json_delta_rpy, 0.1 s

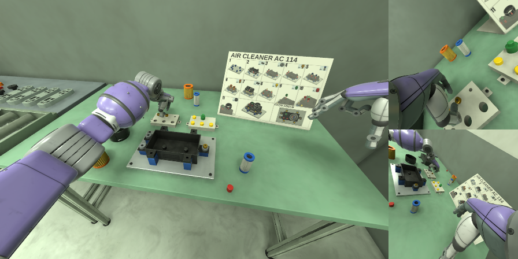R 439 -349 1052, -1 0 -100, 90 43 -1, 96, tips 15 -12 123, 23 106 124, 6 106 125, -10 41 66. L 746 142 882, 6 14 -99, -97 23 -3, 14, tips 17 -26 106, 17 -68 108, 7 -43 74, -10 -40 66. Base. Head 0 41. Camera 186 0 1267, 75 0 -66, 0 -100 0

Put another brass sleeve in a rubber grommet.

{"left": {"position": {"x": 0.1, "y": 0.0, "z": -6.0}}}
